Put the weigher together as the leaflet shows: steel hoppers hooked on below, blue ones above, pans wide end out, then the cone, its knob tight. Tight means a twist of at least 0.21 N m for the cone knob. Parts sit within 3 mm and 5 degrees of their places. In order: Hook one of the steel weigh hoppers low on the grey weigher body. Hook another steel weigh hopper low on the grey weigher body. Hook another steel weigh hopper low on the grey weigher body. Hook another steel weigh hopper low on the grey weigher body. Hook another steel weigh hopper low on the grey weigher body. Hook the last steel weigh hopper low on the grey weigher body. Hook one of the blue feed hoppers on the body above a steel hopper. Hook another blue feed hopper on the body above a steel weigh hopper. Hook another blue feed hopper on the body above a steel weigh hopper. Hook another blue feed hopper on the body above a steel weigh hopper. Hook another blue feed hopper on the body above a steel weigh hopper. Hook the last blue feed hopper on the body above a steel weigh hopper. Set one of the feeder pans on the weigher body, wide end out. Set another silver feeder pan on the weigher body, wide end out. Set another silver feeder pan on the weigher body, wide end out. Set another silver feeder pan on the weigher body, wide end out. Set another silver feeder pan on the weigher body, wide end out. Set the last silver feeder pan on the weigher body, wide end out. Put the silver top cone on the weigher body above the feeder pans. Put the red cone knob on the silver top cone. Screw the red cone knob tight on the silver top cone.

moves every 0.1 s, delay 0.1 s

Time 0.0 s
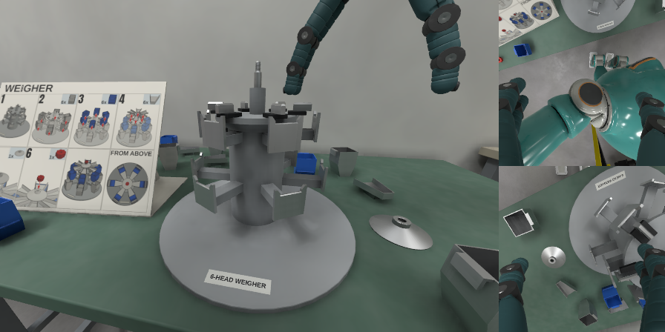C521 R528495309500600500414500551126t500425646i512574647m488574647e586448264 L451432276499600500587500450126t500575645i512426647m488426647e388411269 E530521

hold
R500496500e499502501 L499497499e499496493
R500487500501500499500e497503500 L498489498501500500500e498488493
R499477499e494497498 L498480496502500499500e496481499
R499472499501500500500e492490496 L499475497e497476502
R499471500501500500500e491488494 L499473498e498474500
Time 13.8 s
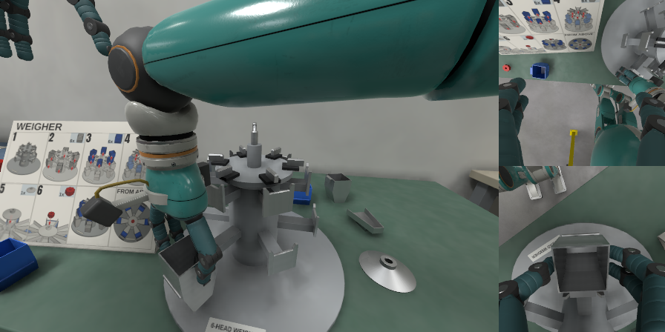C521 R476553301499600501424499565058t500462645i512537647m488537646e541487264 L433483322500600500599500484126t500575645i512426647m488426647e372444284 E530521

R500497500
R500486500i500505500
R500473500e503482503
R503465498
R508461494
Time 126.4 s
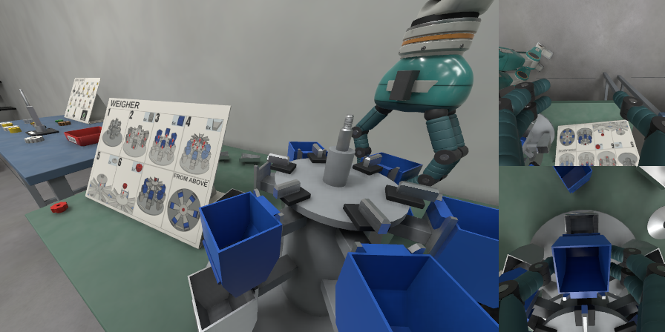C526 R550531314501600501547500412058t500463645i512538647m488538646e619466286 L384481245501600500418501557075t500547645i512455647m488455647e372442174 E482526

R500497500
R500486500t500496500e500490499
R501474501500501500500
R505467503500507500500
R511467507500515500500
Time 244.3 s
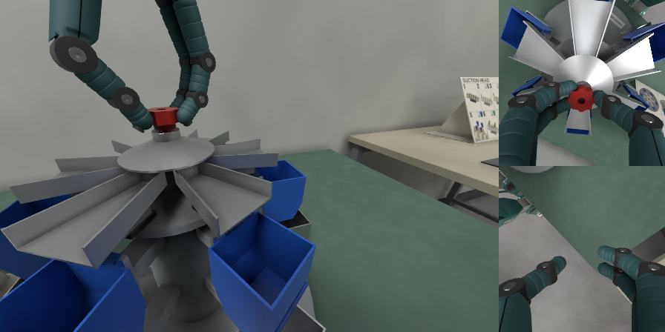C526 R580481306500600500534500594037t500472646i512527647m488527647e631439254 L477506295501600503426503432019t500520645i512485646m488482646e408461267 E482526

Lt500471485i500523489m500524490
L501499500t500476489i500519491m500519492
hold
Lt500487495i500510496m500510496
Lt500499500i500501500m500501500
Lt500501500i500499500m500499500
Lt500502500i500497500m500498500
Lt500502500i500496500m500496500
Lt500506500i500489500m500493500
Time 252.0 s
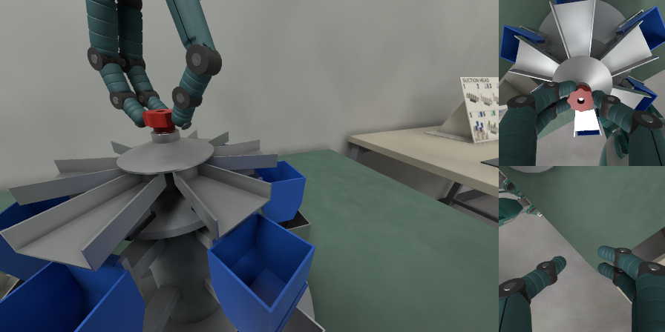C526 R580482306500600500534500594037t500472646i512527647m488527647e631439254 L477506296497600500585503447019t500519645i512485646m488481646e411456267 E482526

L500500497500557500500
L500500497500557501500
L499500498500556501500
L499500498500556501500
L499500499500556500500
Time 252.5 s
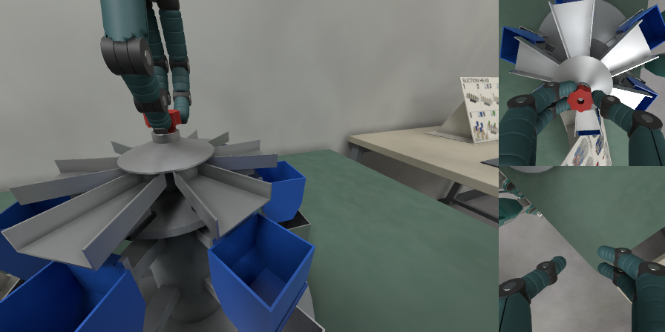C526 R580482306500600500534500594037t500472646i512527647m488527647e631439254 L478506295498600503494503400019t500519645i512485646m488481646e409459267 E482526

L499500499499556500500
L499500500500556501500
L499500500500543501500
L500500501500521500500
L500500501
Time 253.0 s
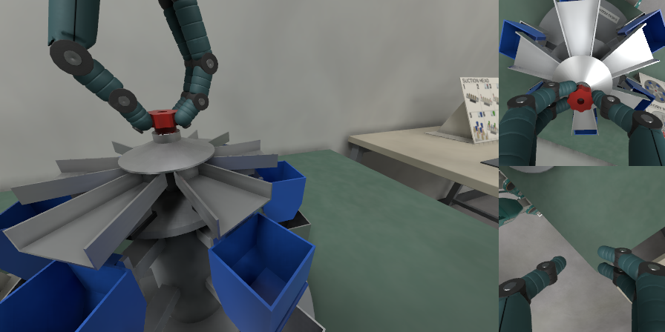C526 R580482306500600500534500594037t500472646i512527647m488527647e631439254 L477506295501600503423503436019t500519645i512486646m488481646e408461266 E482526

Lt500472486i500519491m500525489
Lt500469484i500522490m500527488
Lt500483494i500511496m500514495
Lt500499500i500501500m500501500
Lt500501500i500499500m500499500
Lt500502500i500498500m500497500
Lt500503499i500497499m500496499
Lt500506500i500490500m500493500
Lt500507500i500489500m500495500
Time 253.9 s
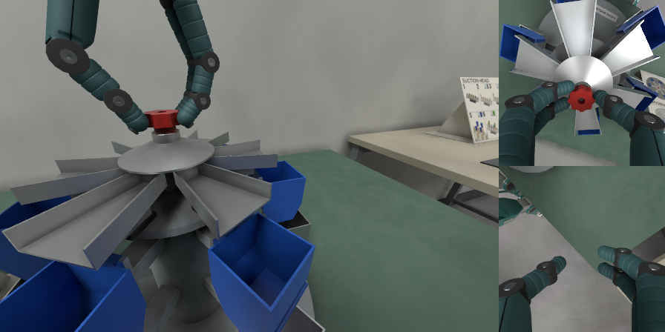C526 R580482306500600500534500594037t500472646i512527647m488527647e631439254 L477506295501600503423503436027t500524645i512482646m488477646e408461266 E482526

Lt500504501
Lt500501500i500497500
hold
L500500500500487500500
L500500500500465500500
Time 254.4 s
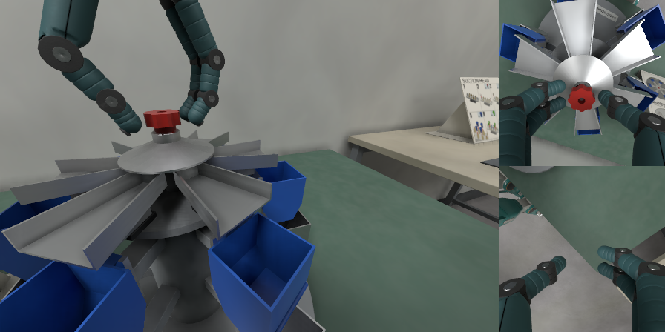C526 R580482306500600500534500594037t500472646i512527647m488527647e631439254 L477506295501600503425503434038t500528645i512473646m488473646e408461266 E482526

L501500500500450500500
L500500500500445500500e502492501
L500500500500444499500
L500499500500444499500
L500499499500444500500
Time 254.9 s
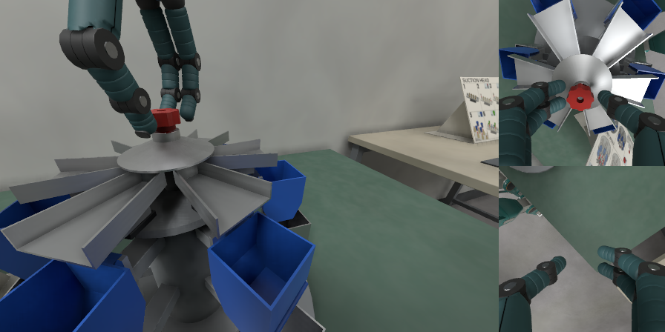C526 R580481306500600500534500594037t500472646i512527647m488527647e631439254 L477506295498600503510503401038t500528645i512473646m488473646e409458267 E482526

L500500500500444500500
L500500500500444500500
L500500500500444500500
L500500500500444500500e501492499
L500500500500444500500
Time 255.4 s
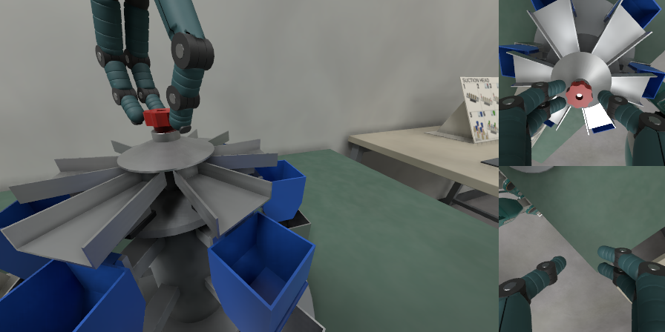C526 R580481306500600500534500594037t500472646i512527647m488527647e631439254 L477506295497600499592503460038t500528645i512473646m488473646e410455267 E482526

L500500500501444500500
L499501500500444500500
L499500500500444499500
L499500500500445499500
L500500500500444500500e498490497
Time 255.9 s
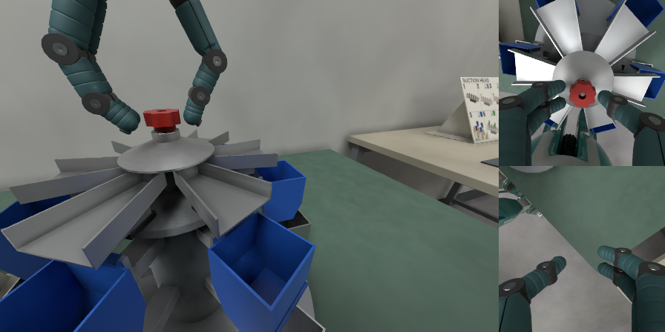C526 R580482306500600500534500594037t500472646i512527647m488527647e631439254 L477506295499600497580503560038t500528645i512473646m488473646e409452266 E482526

L500500500500444500500
L500500500500444500500
L499500500500444500500
L499500500500444500500
L500500500500444500500
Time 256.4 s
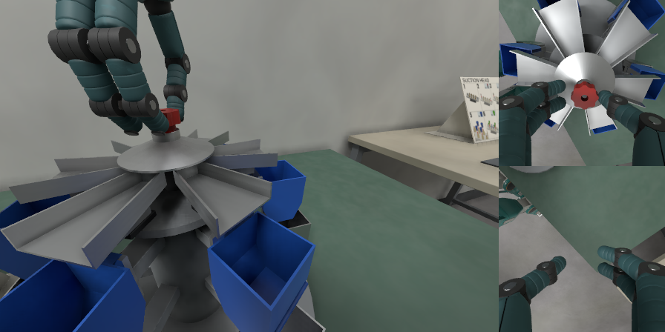C526 R580481306500600500534500594037t500472646i512527647m488527647e631439254 L477506295502600497487503599038t500528645i512473646m488473646e408448264 E482526

L500499500500444499500
L500499500500445499500
L500500499500445500500e500487496
L500500499500444500500
L500500500500456500500
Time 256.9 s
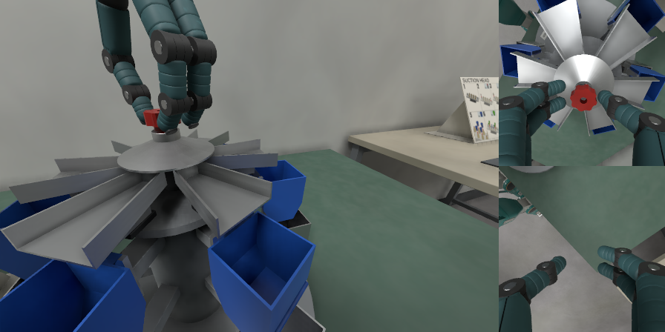C526 R580481306500600500534500594037t500472646i512527647m488527647e631439254 L477506295503600501407503537038t500528645i512473646m488473646e408442262 E482526

L500500500500479500500
hold
hold
Lt500497500i500503500m500503500
Lt500496500i500504500m500504500
Lt500496500
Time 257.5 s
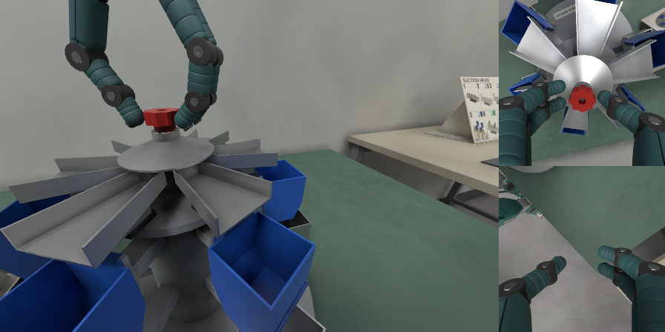C526 R580481306500600500534500594037t500472646i512527647m488527647e631439254 L477506295503600501400503509035t500527645i512474646m488474646e408441262 E482526

Lt500496500i500504500m500504500
Lt500496500m500504500
Lt500501500i500504500m500504500
Lm500504500
Li500504501m500504501
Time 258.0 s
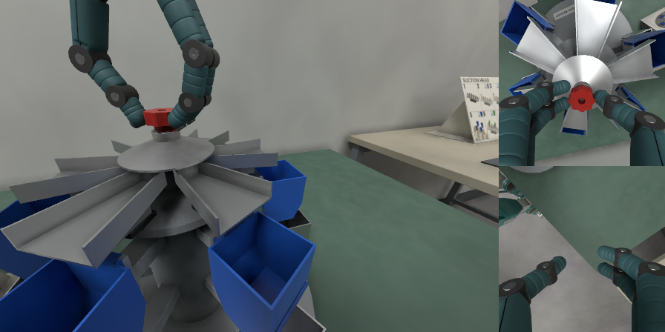C526 R580481306500600500534500594037t500472646i512527647m488527647e631439254 L477506295503600501400503509027t500525645i512480646m488480646e408441262 E482526

Lm500499500
Li500504500
Li500505500
Li500505500
Li500505500
Lt500494499i500504498m500504499
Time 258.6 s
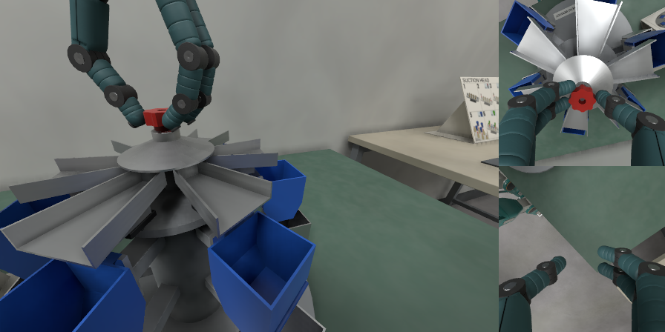C526 R580481306500600500534500594037t500472646i512527647m488527647e631439254 L477506295503600501400503509026t500525645i512486647m488479646e408441262 E482526

Lt500485495i500510495m500511496
Lt500484494i500511494m500512496
L500500500500503500500t500484494i500512495m500512496
L499500501500522500500t500482493i500514494m500514495
L499500501500543500500t500479491i500516493m500517494
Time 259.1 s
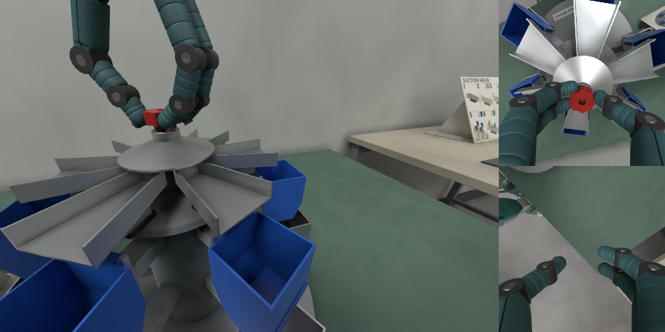C526 R580481306500600500534500594037t500472646i512527647m488527647e631439254 L477506295503600501403503523020t500522644i512488646m488482645e408442262 E482526

L499500501500551500500t500477490i500517492m500518493
L499500501500553500500t500474488i500519491m500520492
L500500502500553500500t500471486i500521490m500523491
L500500502500554501500t500475488i500518491m500520492
L501500501500553501500t500472486i500521490m500523490
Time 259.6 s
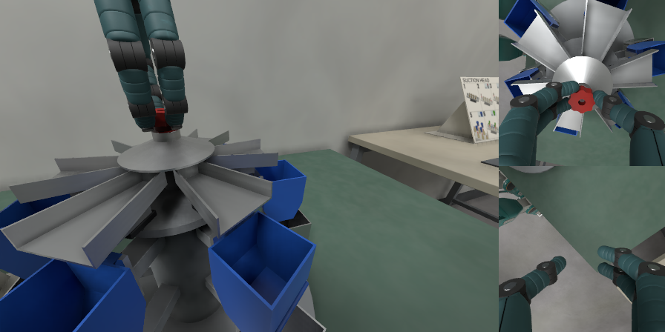C526 R580481306500600500534500594037t500472646i512527647m488527647e631439254 L476506295502600498466503594018t500521644i512488645m488482645e407448264 E482526

L501500501500553500500t500471485i500522489m500524489
L502500501500553500500
L502500500500553500500
L502499500500554500500
L502500500500554500500
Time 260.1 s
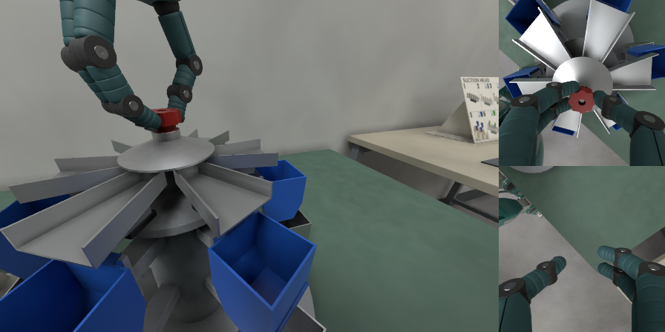C526 R580481306500600500534500594037t500472646i512527647m488527647e631439254 L476506296500600497561503579018t500521644i512489645m488482645e409452266 E482526

L503500499500553501500e504502502
L503500498500553501500
L502500498500554500500
L502500498500554500500
L502499497500553501500
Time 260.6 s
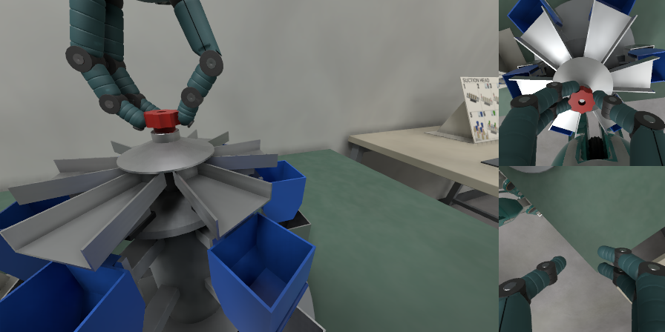C526 R580482306500600500534500594037t500472646i512527647m488527647e631439254 L477506297497600499600503491018t500520644i512489645m488482645e410455267 E482526

L501500497500553501500
L501500497499554500500
L501499497499551500500
L500500497500541500500
L500500497500533501500
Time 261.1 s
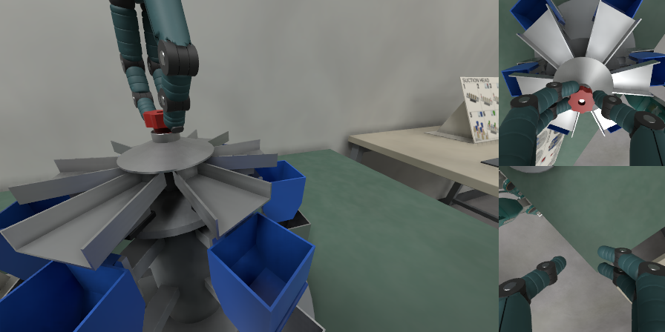C526 R580482306500600500534500594037t500472646i512527647m488527647e631439254 L478506296498600502553503415018t500520644i512489645m488482645e410457267 E482526

L499499498500528501500i500521490m500525489
L499500498500525500500
L499500498500516500500
hold
hold
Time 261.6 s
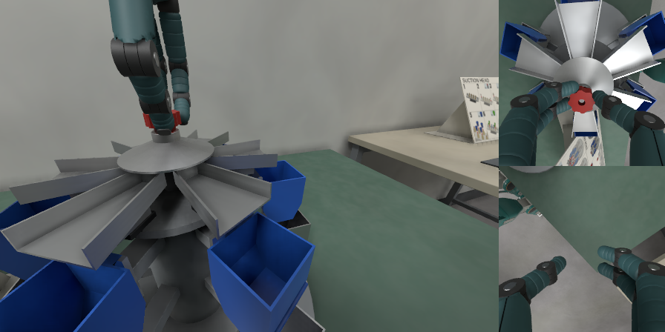C526 R580482306500600500534500594037t500472646i512527647m488527647e631439254 L478506296498600503521503402018t500520644i512488646m488482645e410458267 E482526

L499499499t500478490i500516493m500519492
Lt500492497i500506498m500507498
Lt500501500i500499500m500499500
L499499499t500502500i500498500m500498500
Lt500503500i500498500m500497500
Lt500503500i500497500m500497500
Lt500512500i500482499m500489500
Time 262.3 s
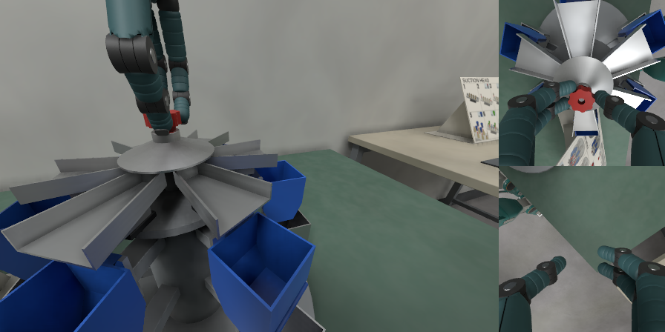C526 R580482306500600500534500594037t500472646i512527647m488527647e631439254 L478506296498600503520503402026t500524644i512485646m488478646e410458267 E482526

L499497500t500509501i500479500
L500486500t500505501i500485500
L499474499i500495500
L491469495i500501500e494477493
L482470491t500501500e484471485
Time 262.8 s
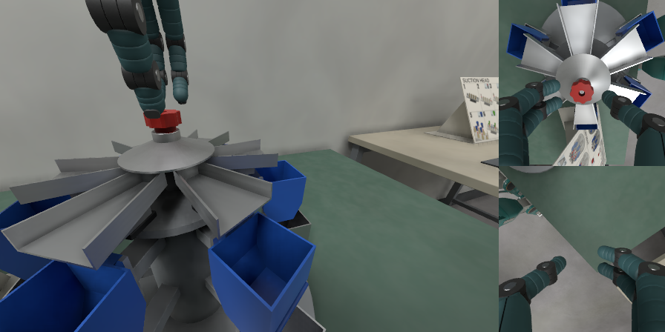C526 R580482306500600500534500594037t500472646i512527647m488527647e631439254 L477498295498600503520503402048t500533645i512466646m488468646e409452266 E482526

L471476485t500501500e475477479
L463481479
L456487475499500500500
L452490474
L452492475
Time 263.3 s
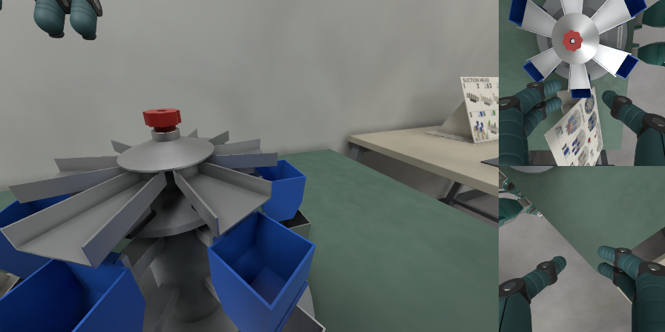C526 R580481306499600500534500594037t500472646i512527647m488527647e631439254 L458487285498600503520503402048t500533645i512468646m488468646e390445250 E482526

L454492475
L457492476e471497457
L460492478e476496457
L464492480e481498461
L466493481e485497462
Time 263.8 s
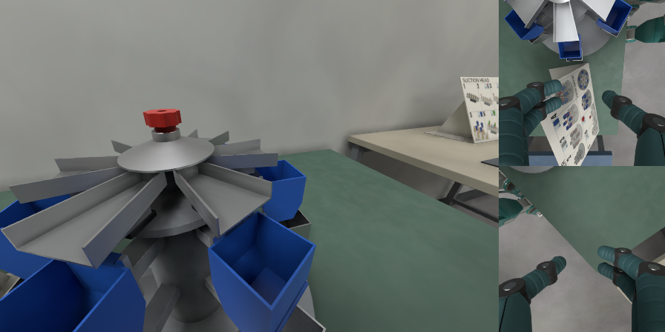C526 R580481306499600500534500594037t500472646i512527647m488527647e631439254 L434483272498600503520504402048t500533645i512468646m488468646e375445227 E482526

L468494482
L472494484
L475495485
L479496488
L488497493
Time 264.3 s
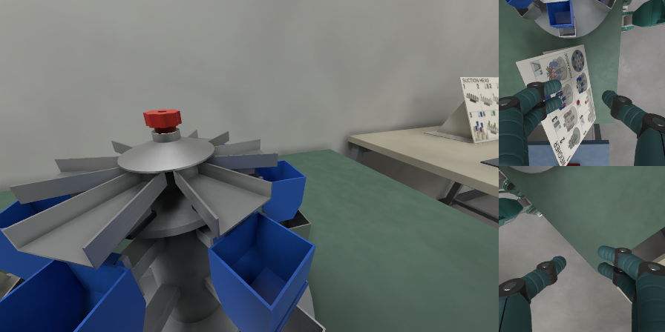C526 R580481306499600500534500594037t500472646i512527647m488527647e631439254 L418480263498600503520503402048t500533645i512468646m488468646e370444208 E482526

hold
hold
hold
hold
hold
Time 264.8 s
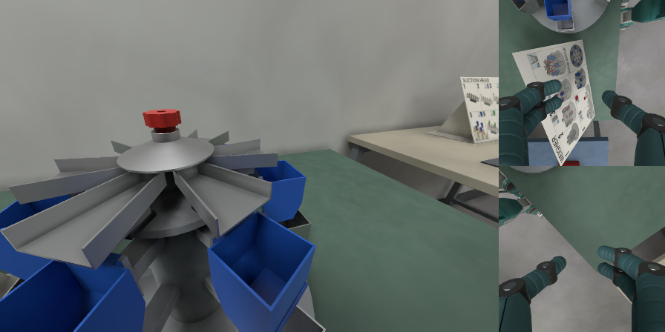C526 R580481306500600500534500594037t500472646i512527647m488527647e631439254 L416479262498600503520503402048t500533645i512468646m488468646e370444208 E482526

hold
hold
hold
hold
hold
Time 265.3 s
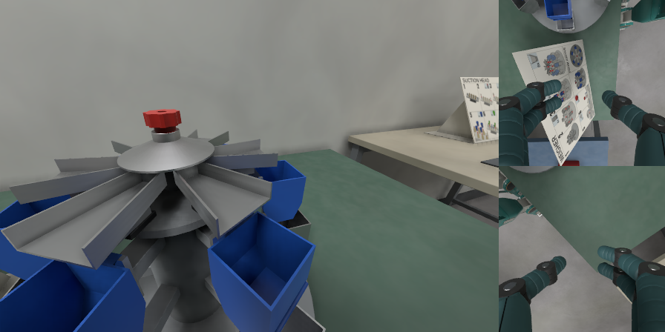C526 R580481306500600500534500594037t500472646i512527647m488527647e631439254 L416479262498600503520503402048t500533645i512468646m488468646e370444208 E482526

hold
hold
hold
hold
hold
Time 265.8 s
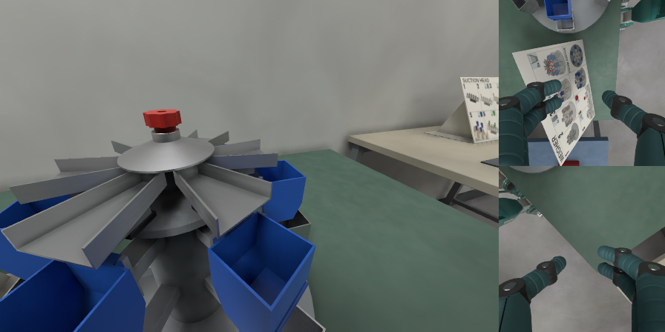C526 R580481306500600500534500594037t500472646i512527647m488527647e631439254 L416479262498600503520503402048t500533645i512468646m488468646e370444208 E482526

done
